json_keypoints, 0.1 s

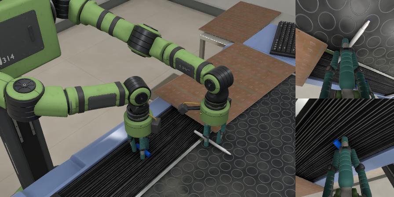R 486 125 9, 0 0 -100, -8 -100 0, 34. L 622 298 16, -1 0 -100, 85 -52 -1, 33. Camera 1031 -379 814, -55 55 -63, 73 69 -4
{"right": {"points": [485.2, 124.4, 129.5, 487.7, 151.7, 9.5, 483.5, 97.7, 9.4]}, "left": {"points": [623.9, 298.3, 136.1, 645.1, 284.4, 15.9, 599.6, 312.3, 16.5]}}

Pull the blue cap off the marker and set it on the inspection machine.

{"right": {"points": [484.2, 123.7, 127.2, 486.3, 152.4, 7.3, 481.9, 95.6, 7.1]}, "left": {"points": [623.9, 298.8, 135.3, 646.6, 283.8, 14.9, 597.1, 314.0, 15.7]}}
